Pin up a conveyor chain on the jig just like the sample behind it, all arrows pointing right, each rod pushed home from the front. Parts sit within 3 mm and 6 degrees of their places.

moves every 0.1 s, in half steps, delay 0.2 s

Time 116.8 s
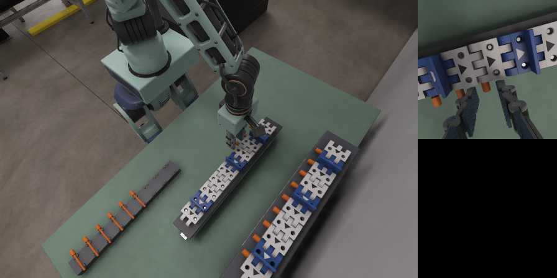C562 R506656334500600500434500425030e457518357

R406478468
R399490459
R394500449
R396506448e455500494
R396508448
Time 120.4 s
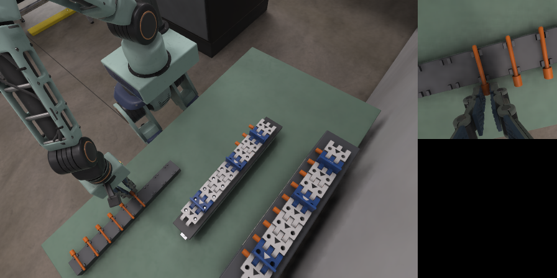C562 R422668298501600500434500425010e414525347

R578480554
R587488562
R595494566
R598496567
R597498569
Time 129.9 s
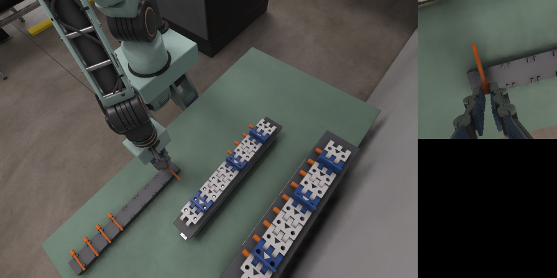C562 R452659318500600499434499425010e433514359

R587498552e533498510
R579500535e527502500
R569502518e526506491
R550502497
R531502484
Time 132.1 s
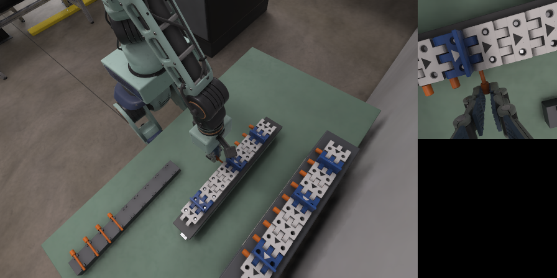C562 R490659321500600500434500425010e451518355

R507500492
hold
hold
R499500498500500500520
hold
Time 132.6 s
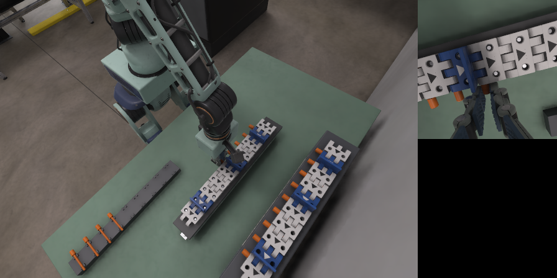C562 R493659319500600500434500425010e453519353

R500500500
hold
hold
hold
hold
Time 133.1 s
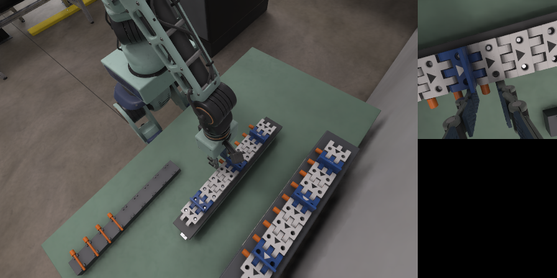C562 R493659318500600500434500425030e453519353

hold
R491478504
R476458508
R449454496
R425462477500500500500
R404480459
R393496455
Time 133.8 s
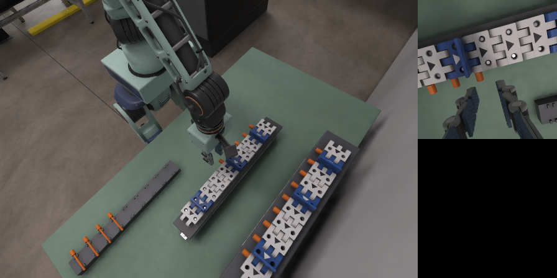C562 R488652319500600499434500425030e448515359

R390502450
R391500449
R393498451e453506488
R394498449e452510483
R396504445
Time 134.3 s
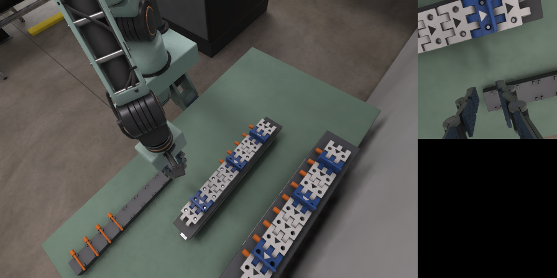C562 R460649307501600500434500425030e436514360

R398510444
R397510443
R398506441498498501500
R399510446
R404518452
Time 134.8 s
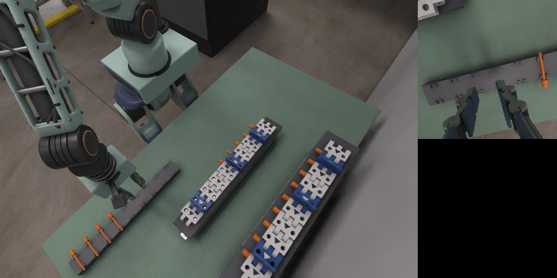C562 R431651292501600500434501425030e422519353

R420528463
R441534475
R469538488
R490536497
R500524500
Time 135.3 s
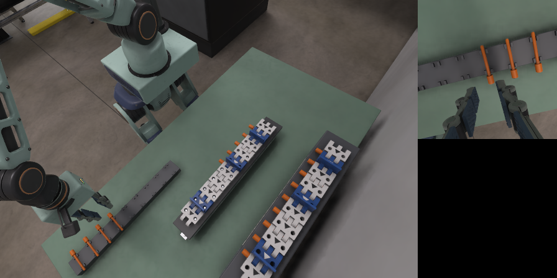C562 R407657281501600500435501424030e411527345

R501510502
hold
hold
hold
R501508502
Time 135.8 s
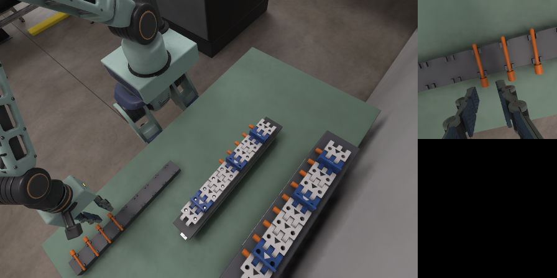C562 R406662280501600499435500424030e410530342

R502516503
R502522503
R503524500
R502520499e493512490
R500516497500502500470e492510493
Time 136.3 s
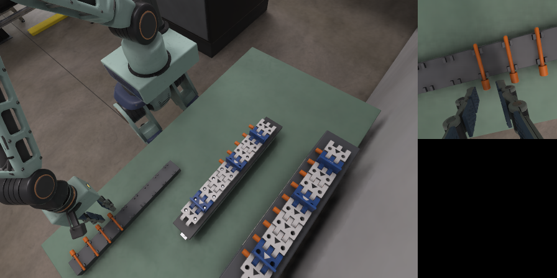C562 R406666281500600499435500424030e410531341

R500512500500502500500
hold
R500502500
hold
hold
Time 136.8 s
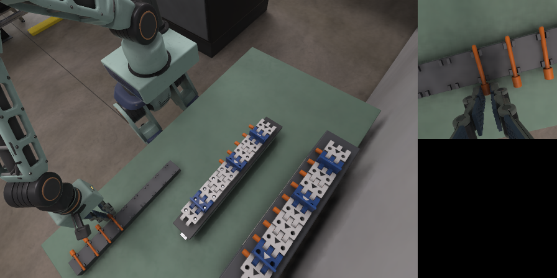C562 R406669281500600499434500425011e409533339

R504482502
R510466507
R531462524
R553470543
R575478559
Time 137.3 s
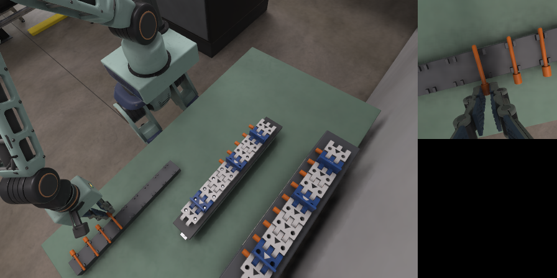C562 R408664282500600499434499425010e410531341

R588486564
R593492567
R592498569
R592500569
R592500566
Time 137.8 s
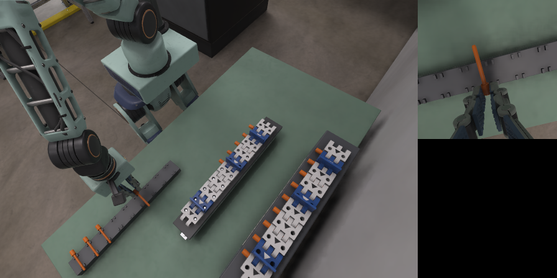C562 R430660298500600499434499425010e422521350

R592502566
R595502569
R594500565
R592498559
R581498541
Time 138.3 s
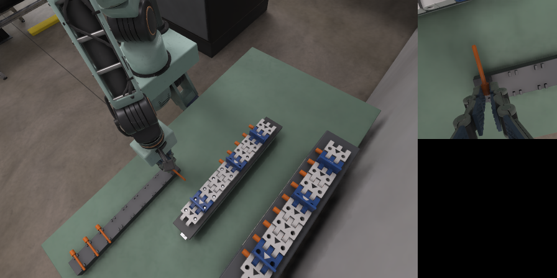C562 R456660317500600499434499425010e436515357

R564498522e520502497
R544498499e509506488
R530498483
R516500485
R507500492
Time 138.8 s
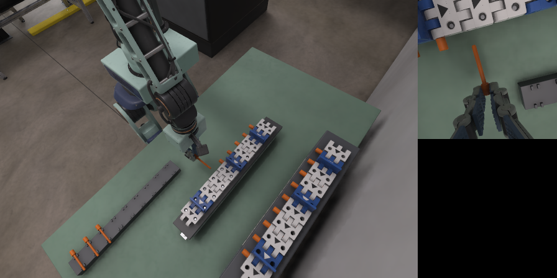C562 R474659323500600499434499425010e445514359

hold
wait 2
R500498497
R504496495500502500500
R507498492
R511500492
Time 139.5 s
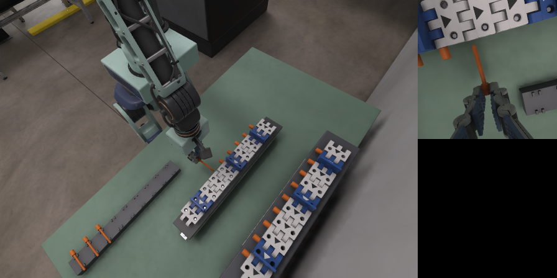C562 R475659321500600499434500425010e446515358

R518500487
R523500480
R529502476
R532502473
R530500477
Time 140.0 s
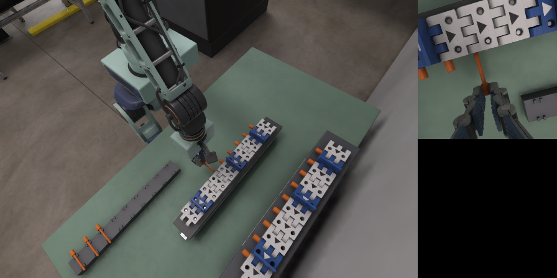C562 R479659318500600499433500425010e447516356

R527500480
R521500484
R513500488
R507500492
R503500498
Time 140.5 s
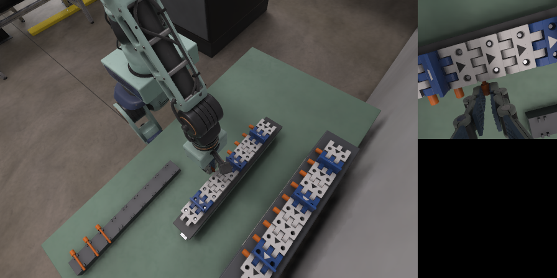C562 R487659312500600500433500426010e451520352

hold
hold
R500500500500498500520
hold
R500500500500500500500
hold
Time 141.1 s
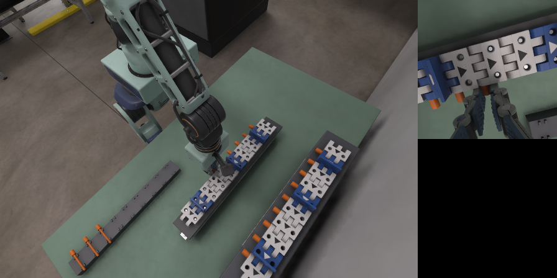C562 R487659311500600499434500425013e451520351

hold
hold
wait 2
R489478506
R473456508
R446450495
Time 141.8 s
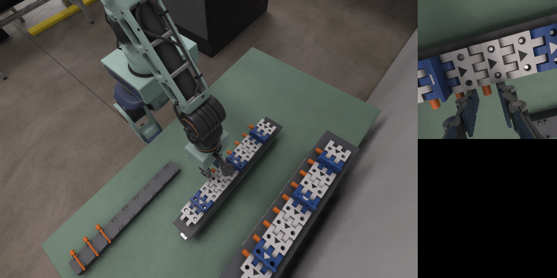C562 R487659311500600500434500425030e451520351

R425462477
R409476459
R400490450
R395500447
R388506444
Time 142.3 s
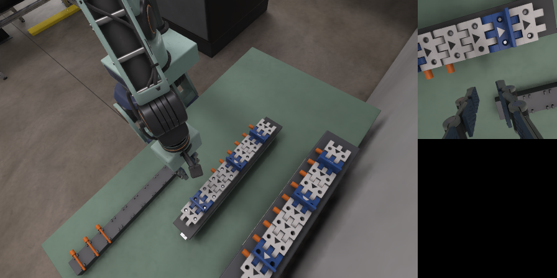C562 R469648306501600499434500425030e441514359

R389508446
R389510446e448518474
R394510449498498501500
R393510451
R393510451
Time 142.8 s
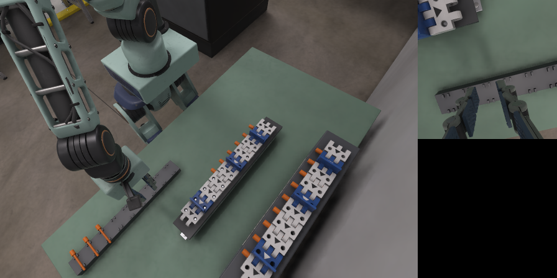C562 R438650291501600500434500425030e429518353

R390510447
R396510448
R403512455
R418524461
R440536470
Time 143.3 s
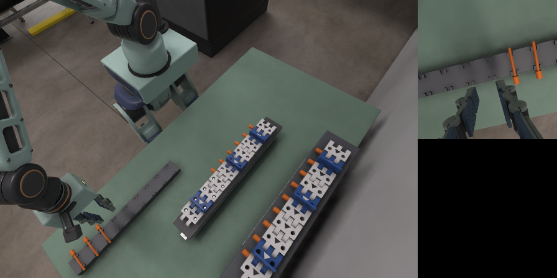C562 R409653277501600500434500424030e415526345

R468538484
R492534496
R502520499
R503510500
hold
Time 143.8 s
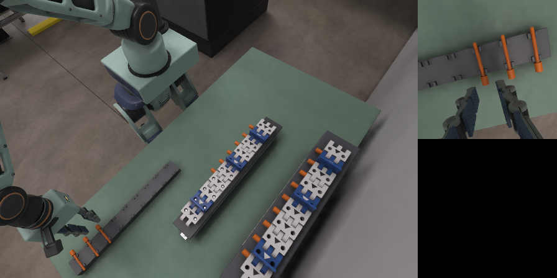C562 R398662273501600500434500425030e407534339

hold
hold
R502506499
R504514499
R504520499
R503520500
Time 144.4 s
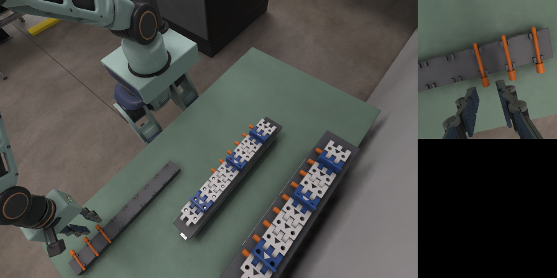C562 R398663272500600499434500425030e408535338

R500518500
R498514501500500500470
R497510500
R500506500
R500502500
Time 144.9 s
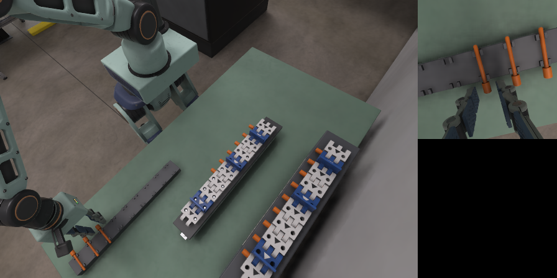C562 R399668272500600499434500425030e407537336

hold
hold
R502482503
R507464510
R529462526
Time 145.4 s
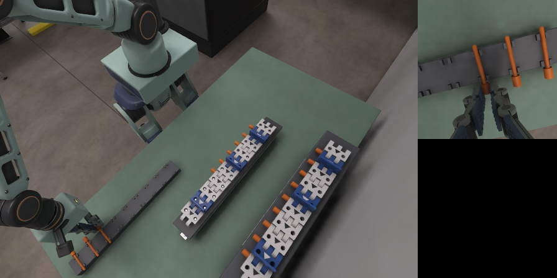C562 R399668272500600499434500425011e407538336

R554470542
R574482555
R587490562
R591494567e540466530
R593496570e538468531
